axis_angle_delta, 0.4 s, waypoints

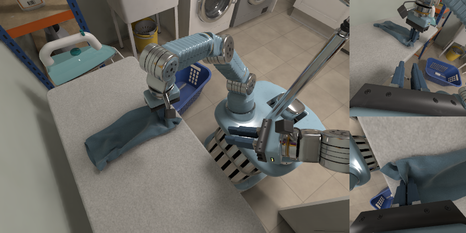R 543 -147 894, 4 1 -100, 100 -8 4, 8. L 439 53 963, 47 -75 -48, -85 -53 0, 20. Camera 679 154 1424, -26 -44 -86, -84 54 -2

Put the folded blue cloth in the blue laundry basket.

right position: 0.2 -0.1 0.6; rotation: -0.19 -0.97 0.16 3.2; gripper: 0.7
left position: 0.1 0.0 0.0
